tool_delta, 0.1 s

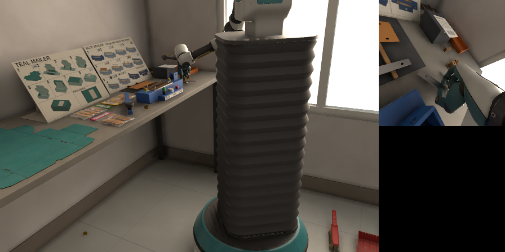R -68 479 1853, 0 100 0, 2 0 100, 5, tips 18 32 106, 18 61 109, 6 44 65, -10 42 57, -22 41 52. Base. Camera 1277, -2 38 92, 100 5 0

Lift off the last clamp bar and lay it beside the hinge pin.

R500499512500500500495t500503498i501495497m500500500r500500500l501499501 B500500500
